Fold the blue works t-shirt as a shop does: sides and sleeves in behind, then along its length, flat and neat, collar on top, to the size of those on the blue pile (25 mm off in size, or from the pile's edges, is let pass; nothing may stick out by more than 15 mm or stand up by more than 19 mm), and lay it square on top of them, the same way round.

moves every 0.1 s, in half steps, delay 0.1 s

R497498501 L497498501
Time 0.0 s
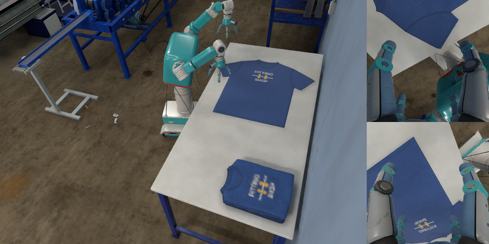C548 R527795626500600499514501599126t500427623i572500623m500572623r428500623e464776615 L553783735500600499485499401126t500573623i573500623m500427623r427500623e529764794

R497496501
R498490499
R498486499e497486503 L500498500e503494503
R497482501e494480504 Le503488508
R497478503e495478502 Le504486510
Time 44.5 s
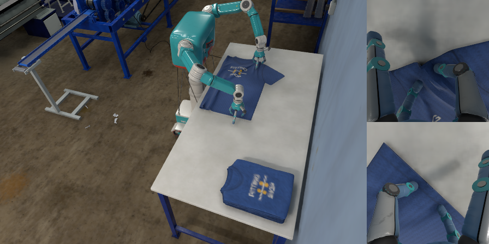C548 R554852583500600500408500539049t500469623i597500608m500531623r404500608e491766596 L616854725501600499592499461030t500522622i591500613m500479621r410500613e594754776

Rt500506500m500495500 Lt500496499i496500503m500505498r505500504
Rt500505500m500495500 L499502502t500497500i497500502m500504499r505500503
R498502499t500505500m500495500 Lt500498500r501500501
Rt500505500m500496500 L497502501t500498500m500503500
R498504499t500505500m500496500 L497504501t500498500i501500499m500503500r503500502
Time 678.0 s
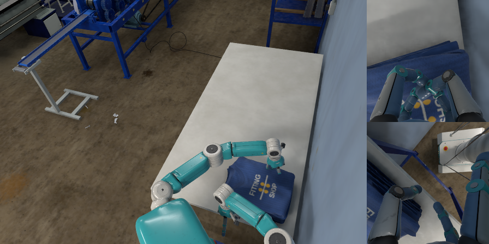C548 R518822387513599495409514539032t500477623i592500612m500523623r404500608e555757332 L589827454523597506597477512000t500490593i504500602m500492604r495500603e504782449

L525494486497486492500m500506415r500500413
L525492486499486493500m500503414r502500414
L526494485499486491500m500505415r499500414
L524494484497486490500m500503414r501500415
L523494486497488492500m500505415r499500414
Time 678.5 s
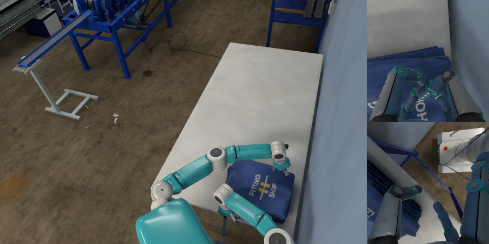C548 R518822387513599495409514539032t500477623i592500612m500523623r404500608e555757332 L596826450529595507592470526000t500490593i504500602m500492604r495500603e509781443

L525492486499488493500m500507414r500500413
L522494488499488493500m500504413r502500414
L511496494m500505415r499500414
L501496498m500503414r501500415
Lm500505415r499500414
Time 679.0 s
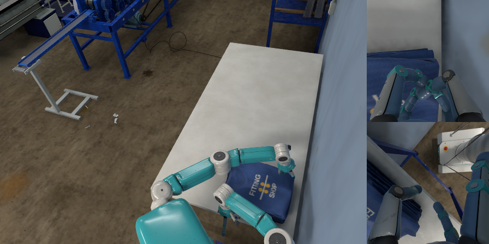C548 R518822387513599495409514539032t500477623i592500612m500523623r404500608e555757332 L602825448533594508588466534000t500490593i504500602m500492604r495500603e512780437

Lm500507414r500500413
L498498499m500504413r502500414
L498504499m500506415r499500414
L498508499m500503414r501500415
L498508499m500505415r499500414
L498508499m500503414r500500413
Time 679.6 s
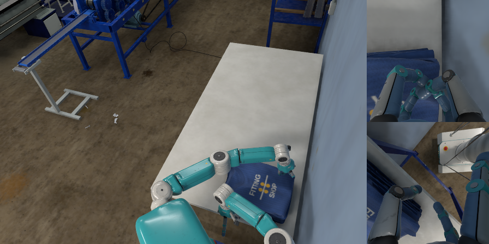C548 R518822387513599495409514539032t500477623i592500612m500523623r404500608e555757332 L602827447533594508588466534000t500490593i504500602m500492604r495500603e512781437

L498508499m500505415r502500414
L498508499m500506415r499500414
L498508499m500503414r501500415
L498508499m500505415r499500414
L498508499m500503414r500500413
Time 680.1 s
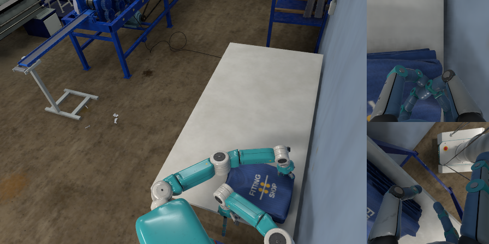C548 R518822387513599495409514539032t500477623i592500612m500523623r404500608e555757332 L602830447533594508588466534000t500490593i504500602m500492604r495500603e512783437

L499508497m500505415r502500414
L499508497m500507414r499500414
L500508500m500504413r501500415
L497508501m500505415r499500414
L498508499m500503414r500500413
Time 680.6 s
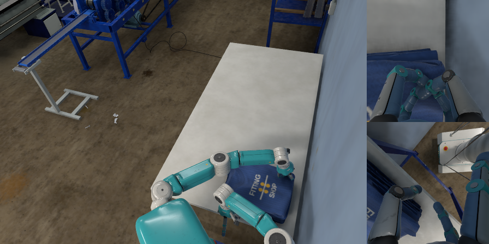C548 R518822387513599495409514539032t500477623i592500612m500523623r404500608e555757332 L602833447533594508588466534000t500490593i504500602m500492604r495500603e512784437

L498508499m500505415r502500415
L498508499m500507414r499500414
L498508499m500504413r501500415
L498506499m500506415r499500414
L498504499m500503414r500500413
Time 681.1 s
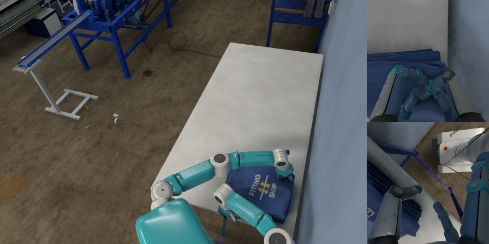C548 R518822387513599495409514539032t500477623i592500612m500523623r404500608e555757332 L602836447533594508588466534000t500490593i504500602m500492604r495500603e512786437

L498502499m500505415r502500415
L498502499m500503414r499500414
L498502499m500505415r501500415
L498502499m500506415r499500414
L498502499m500503414r500500413
